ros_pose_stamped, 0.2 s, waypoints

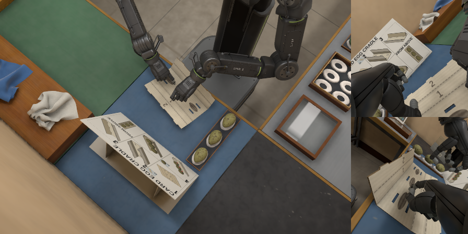R 421 -54 21, -6 1 -100, 20 98 0, 0, tips 28 66 79, 24 91 102, 5 34 54, -8 32 49, -18 31 46. L 472 72 94, 22 -3 -97, -96 17 -22, 24, tips 13 -14 91, 13 -64 91, 5 -36 61, -8 -34 54, -18 -33 49. Base. Camera 890 391 1419, -24 -20 -95, -64 77 1
right_pose: {position: {x: 0.4205, y: -0.0543, z: 0.0210}, orientation: {x: -0.098, y: -0.995, z: -0.003, w: 0.030}}
right_gripper: {position: 0.0000}
right_thumb: {thumb_x: 0.0276, thumb_y: 0.0657, thumb_z: 0.0794}
right_index: {index_x: 0.0244, index_y: 0.0913, index_z: 0.1021}
right_middle: {middle_x: 0.0047, middle_y: 0.0336, middle_z: 0.0538}
right_ring: {ring_x: -0.0082, ring_y: 0.0319, ring_z: 0.0490}
right_little: {little_x: -0.0183, little_y: 0.0314, little_z: 0.0456}
left_pose: {position: {x: 0.4721, y: 0.0723, z: 0.0936}, orientation: {x: -0.640, y: 0.760, z: -0.084, w: 0.075}}
left_gripper: {position: 0.0238}
left_thumb: {thumb_x: 0.0129, thumb_y: -0.0141, thumb_z: 0.0906}
left_index: {index_x: 0.0134, index_y: -0.0645, index_z: 0.0907}
left_middle: {middle_x: 0.0050, middle_y: -0.0365, middle_z: 0.0611}
left_ring: {ring_x: -0.0080, ring_y: -0.0337, ring_z: 0.0544}
left_little: {little_x: -0.0179, little_y: -0.0331, little_z: 0.0490}
base: {forward: 0.0000, left: 0.0000, turn_left: 0.000}

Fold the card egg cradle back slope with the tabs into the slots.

right_pose: {position: {x: 0.3935, y: -0.1030, z: 0.0150}, orientation: {x: -0.178, y: -0.984, z: -0.003, w: 0.001}}
right_thumb: {thumb_x: 0.0280, thumb_y: 0.0661, thumb_z: 0.0797}
right_index: {index_x: 0.0243, index_y: 0.0909, index_z: 0.1027}
right_middle: {middle_x: 0.0049, middle_y: 0.0329, middle_z: 0.0542}
right_ring: {ring_x: -0.0083, ring_y: 0.0313, ring_z: 0.0489}
right_little: {little_x: -0.0183, little_y: 0.0316, little_z: 0.0452}
left_pose: {position: {x: 0.4952, y: 0.0135, z: 0.0636}, orientation: {x: -0.640, y: 0.769, z: -0.005, w: 0.004}}
left_gripper: {position: 0.0298}
left_thumb: {thumb_x: 0.0128, thumb_y: -0.0102, thumb_z: 0.0911}
left_index: {index_x: 0.0125, index_y: -0.0690, index_z: 0.0919}
left_middle: {middle_x: 0.0050, middle_y: -0.0365, middle_z: 0.0623}
left_ring: {ring_x: -0.0083, ring_y: -0.0337, ring_z: 0.0552}
left_little: {little_x: -0.0176, little_y: -0.0331, little_z: 0.0492}
base: {forward: 0.0002, left: 0.0000, turn_left: 0.000}
